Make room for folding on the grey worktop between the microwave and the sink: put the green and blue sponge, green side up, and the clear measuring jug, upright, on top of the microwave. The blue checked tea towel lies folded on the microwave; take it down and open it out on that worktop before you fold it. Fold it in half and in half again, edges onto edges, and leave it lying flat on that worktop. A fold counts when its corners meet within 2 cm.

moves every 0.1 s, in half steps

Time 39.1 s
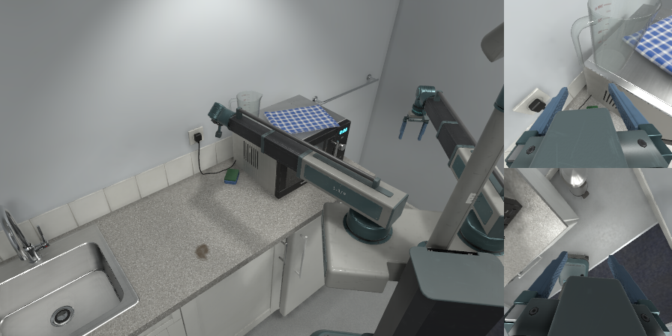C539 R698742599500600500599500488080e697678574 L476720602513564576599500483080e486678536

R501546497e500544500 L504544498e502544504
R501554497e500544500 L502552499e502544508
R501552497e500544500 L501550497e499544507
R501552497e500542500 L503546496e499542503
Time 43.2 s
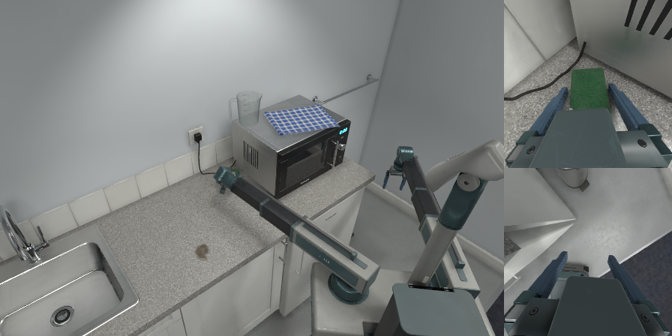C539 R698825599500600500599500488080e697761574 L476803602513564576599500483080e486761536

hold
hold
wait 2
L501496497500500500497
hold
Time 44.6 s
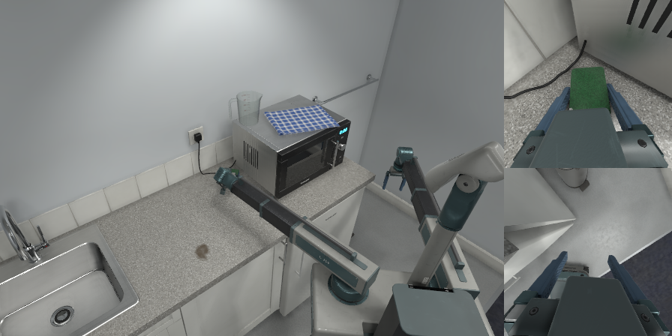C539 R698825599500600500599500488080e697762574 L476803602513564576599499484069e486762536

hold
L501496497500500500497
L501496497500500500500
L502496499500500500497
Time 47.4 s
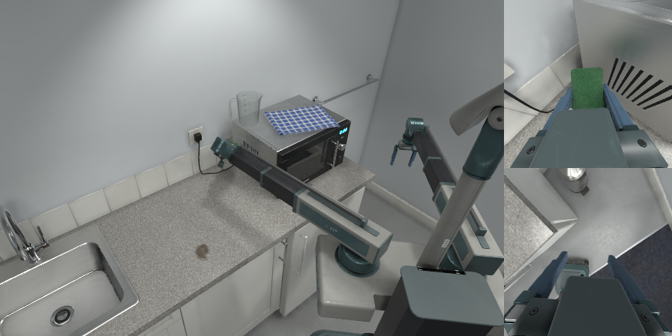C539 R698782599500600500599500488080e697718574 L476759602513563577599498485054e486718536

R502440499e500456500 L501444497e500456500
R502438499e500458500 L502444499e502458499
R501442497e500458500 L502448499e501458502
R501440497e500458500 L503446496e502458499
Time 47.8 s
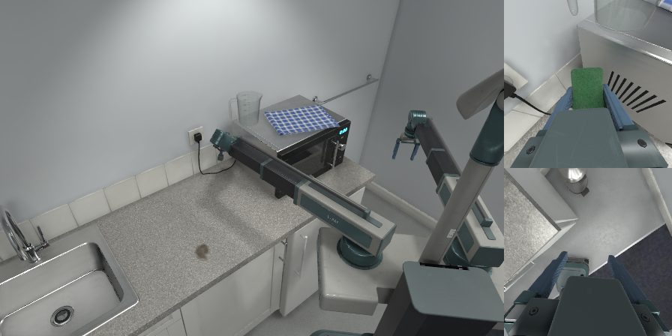C539 R698772599500600500599500488080e697708574 L476749602513562577599498485054e486708536

R501442497e500458500 L503448496e502458499
R501440497e500456500 L501446497e500456500
R501440497e500456500 L502446499e500456500
R504442498e500458500 L501448497e500458500
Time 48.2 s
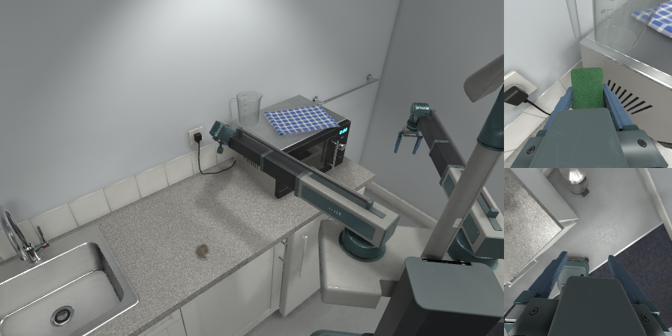C539 R698762599500600500599500488080e697698574 L476739602513563577599498485054e486698536

R504448498e501456502 L501452497e501456502
R501456497e500460500 L503460496e503460505
R501468497e500472500 L504470498e502472504
R501482497e500486500 L501482497e501486502
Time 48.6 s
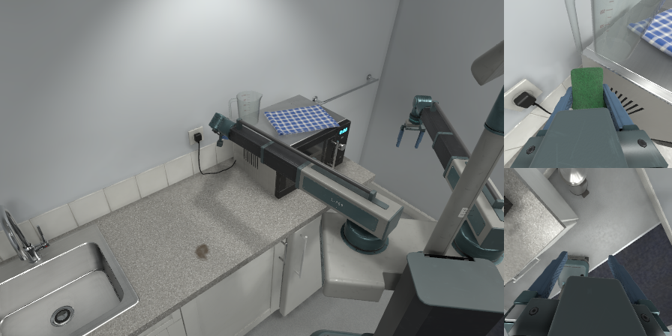C539 R698752599500600500599500488080e697690574 L476730602513564576599498485054e486690536

L501492497
hold
hold
hold
L509488487504500500500
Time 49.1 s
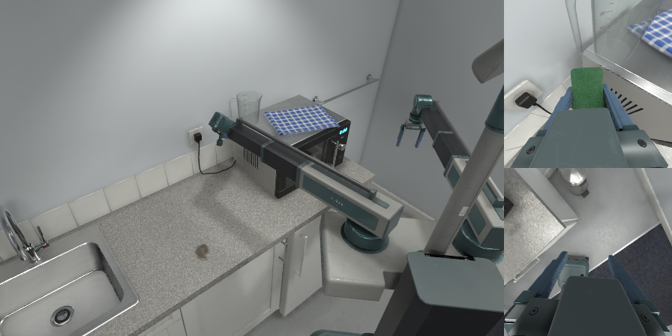C539 R698752599500600500599500488080e697689574 L476730602513564576599498485054e486689536

L517478476511500499500
L527468461515500499500
L539462453520500499500
L553458455521500498500
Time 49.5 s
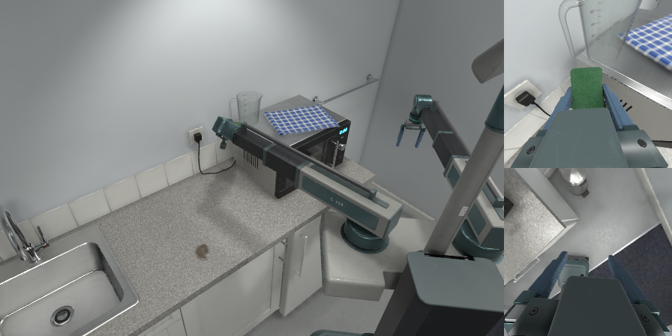C539 R698752599500600500599500488080e697689574 L482724595514556582599499485054e492689526

L565458465520500499500
L579464484518500500500
L591472503513500500500
L596480516508502498500
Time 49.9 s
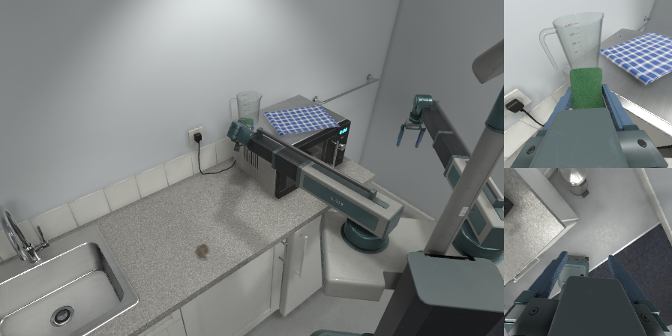C539 R698752599500600500599500488080e697689574 L499717592514545588599500485054e508689518

L598484524506502499500
L593486533506500499500
L591488541
L584490554504500498500
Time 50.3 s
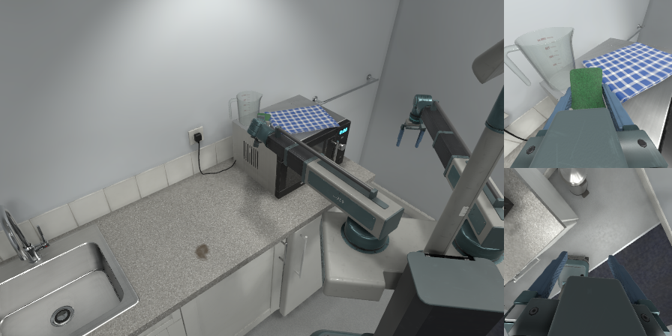C539 R698752599500600500599500488080e697689574 L519715600514541590599500484054e525689522

L574492566
L568494575
L565496579500498500500
L563496580
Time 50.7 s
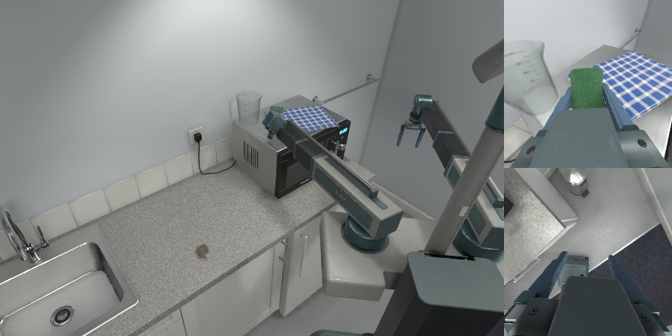C539 R698752599500600500599500488080e697689574 L534715616514541590599500485054e537689537

L563496580
L558496583
L555496586
L547498588500498500500
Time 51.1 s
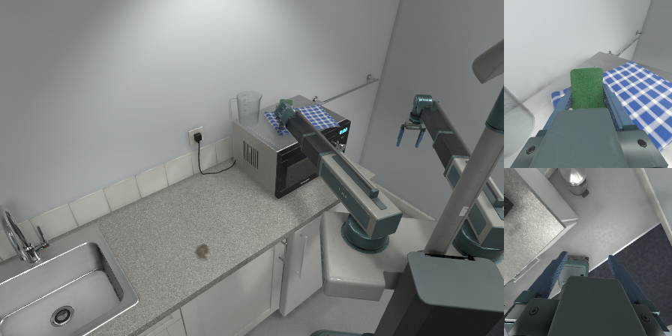C539 R698752599500600500599500488080e697689574 L547715636514541590599500485054e548689555

L542500591498498501500
L538500593498500501500
L537500595498500501500
L535502595498500501500
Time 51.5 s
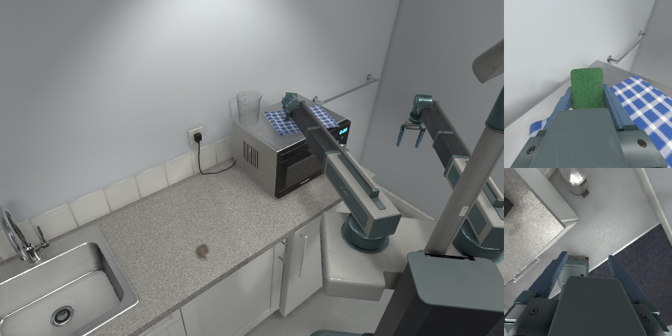C539 R698752599500600500599500488080e697689574 L556716657513542590599500486054e555689576

L535502595496500502500
L534504588496500500500
L528508578494500501500
L523516558489500501500
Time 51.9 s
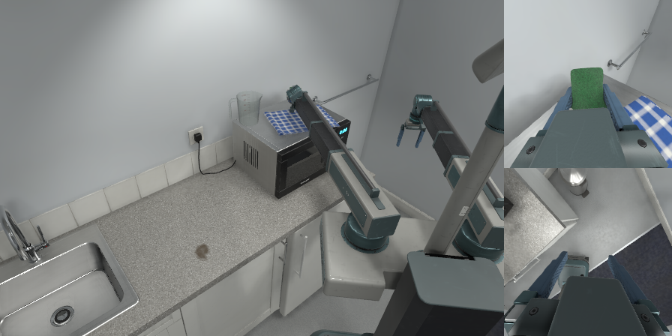C539 R699752599500600500599500488080e697689574 L563718677512546588599500486054e560689597

L516524539486500503500
L508530521481500503500
L505532506479500504500
L504528498481500503500
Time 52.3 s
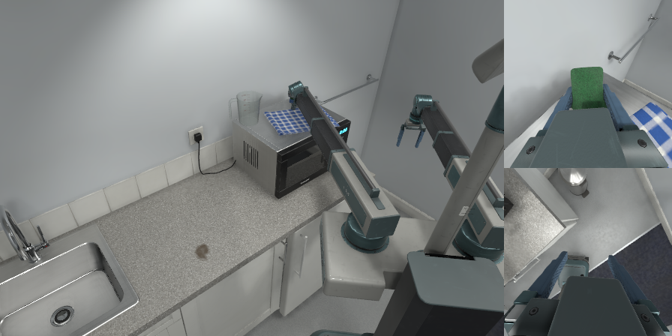C539 R699752599500600500599500488080e697689574 L565724684512556582599500486054e563689607

L501520497485500501500
L498510496491500500500
L500504496496500502500
L500498496498500501500
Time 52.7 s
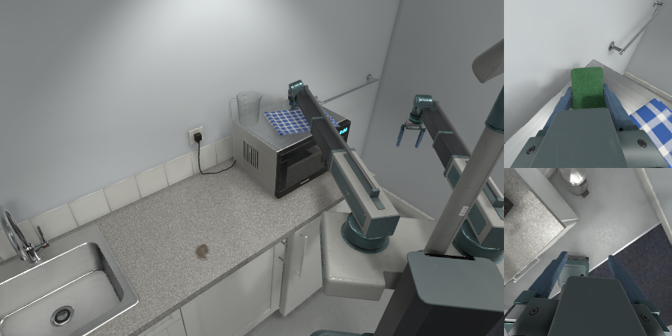C539 R698752599500600500599500488080e697689574 L565729683511563577599500486054e563689610

L501496497
hold
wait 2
L501494497500500500509
L501494497499498498526
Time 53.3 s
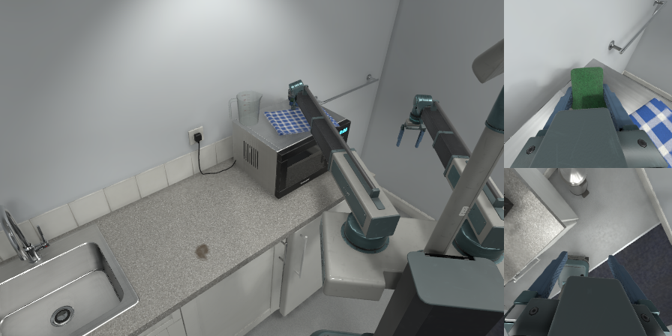C539 R698752599500600500599500488080e697689574 L565730683511564576599499486054e563689610

hold
L501494497499498498500
hold
hold
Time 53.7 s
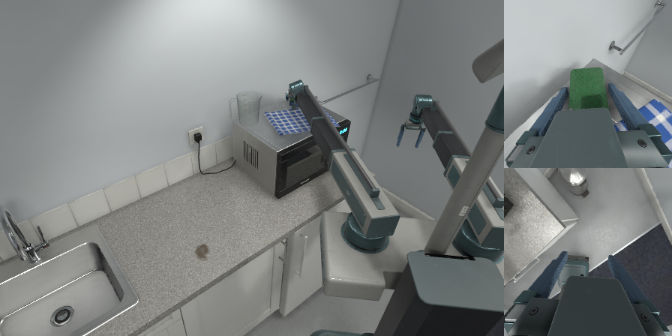C539 R699752599500600500599500488080e697689574 L565730683511564576599498488080e563689610

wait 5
R501490497 L501490497
R501478497e501482502 L501476497e499482503
R501462497e501468502 L501460497e499468503
R501450497e501458502 L501448497e498458501
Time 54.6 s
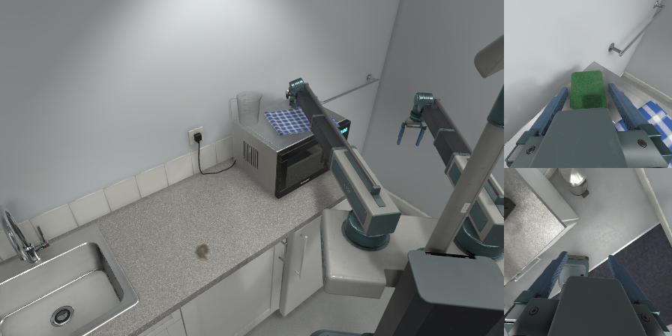C539 R699748599500600500599500488080e697685574 L565726683511564576599498488080e563685610

R501448497e501456502 L501446497e498456501
R501456497e499462503 L501456497500500500500e499462503
R502474499e499478503 L499474498e499478503
hold
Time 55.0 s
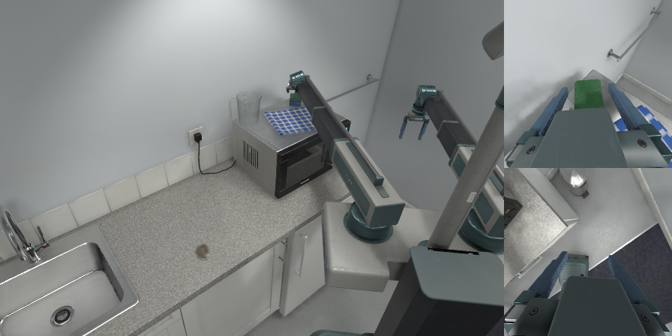C539 R699740599500600500599500488080e697677574 L565718683511564576599498488080e563677610

R499498498
hold
hold
L502492495
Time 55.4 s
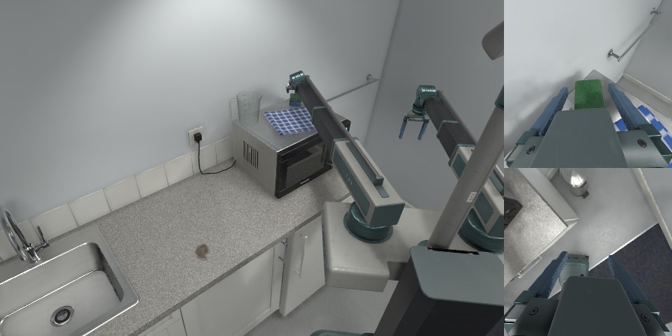C539 R698740599500600500599500488080e697677574 L565718683511564576599498488080e563677610

L503492485502502499500
L507490470502504499500
L511488452504504500500
L516486435505508502495
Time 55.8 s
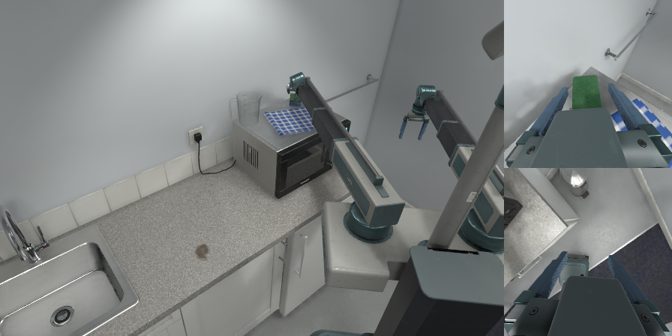C539 R698740599500600500599500488080e697677574 L566717678513562577599498485080e563677604

L523486421505512502500
L530488413503514501484
L540494412501516502500
L548498413499518503475
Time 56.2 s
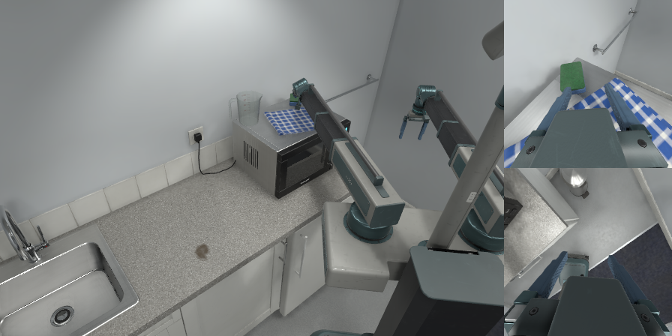C539 R698740599500600500599500488080e697677574 L573716660520560577597500475064e566677586

L557502415496522502500
L563506416495524503486
L564508418493522504500
L563510421492518502495
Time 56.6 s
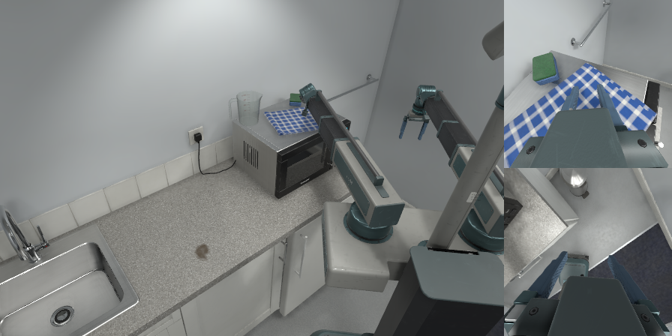C539 R698740599500600500599500488080e697677574 L586718642530564571592501460036e571677572

L564514423488514504500
L562518428488510506500
L553520437486506507500
L546518445488502506500
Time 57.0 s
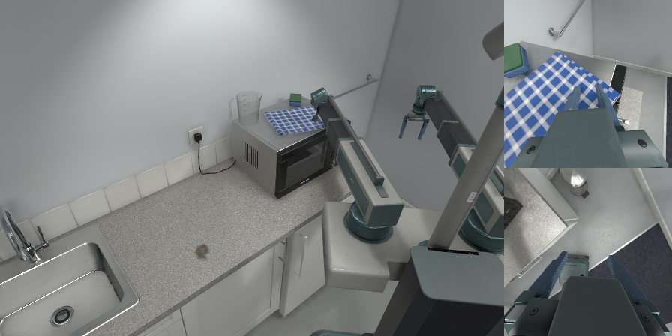C539 R699740599500600500599500488080e697677574 L600722626533571562588501452031e582677562

L534512460489500505500
L522508473493500504500
L511502486
L504498494
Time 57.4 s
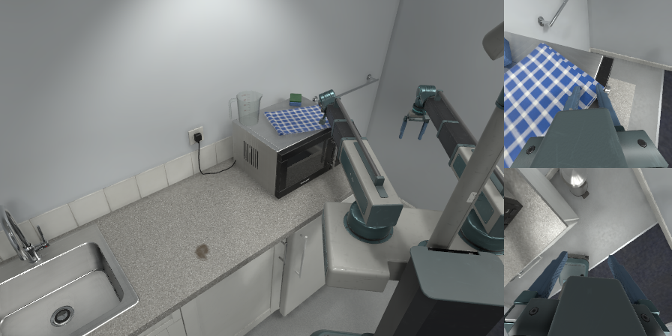C539 R699740599500600500599500488080e697677574 L605725621531575558588500453031e587677558

hold
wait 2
L504498503498500501500
L505502506496500502500
L506502508496500502500
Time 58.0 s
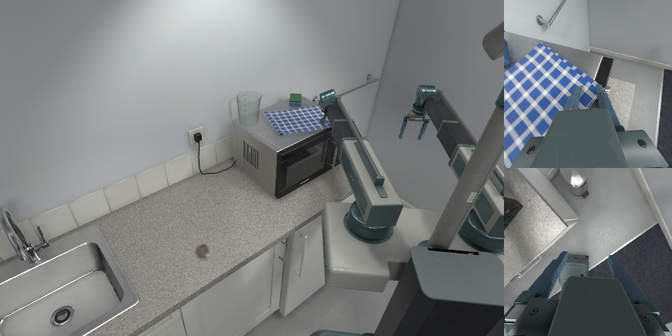C539 R699740599500600500599500488080e697677574 L606725621531576557588500452031e588677560

L506502508496500502500
L504500503
hold
hold
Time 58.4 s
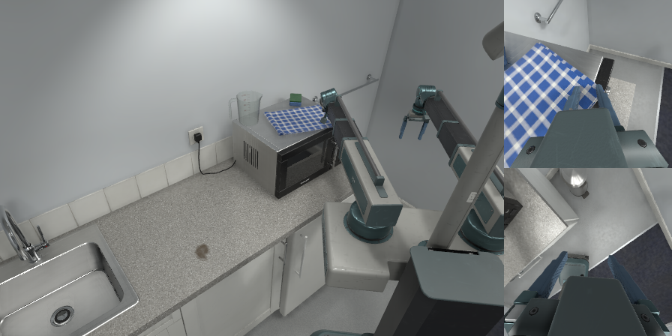C539 R699740599500600500599500488080e697677574 L607726623530577556588500452031e589677562

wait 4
R501498497 L501498497
L501500497
R501500497 L501500497
R499500498 L499502498
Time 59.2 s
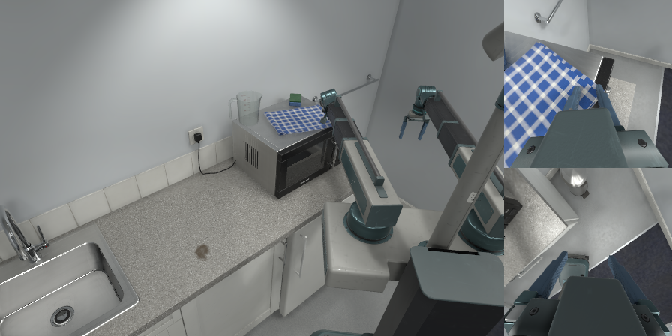C539 R699741599500600500599500488080e697678574 L607727623530577556588500452031e589678562

R499502498 L499502498
R499502498 L499502498
R501502497 L501502497
R501502497 L501504497
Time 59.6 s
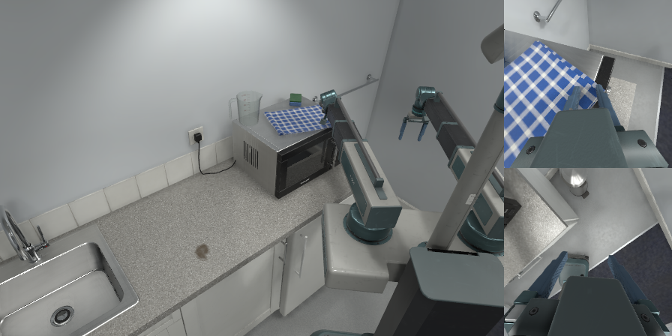C539 R699742599500600500599500488080e697679574 L607728623530577556588500452031e589679562

R501504497 L501504497
R499504498 L499506498
R499506498 L499506498
R499506498 L501506497
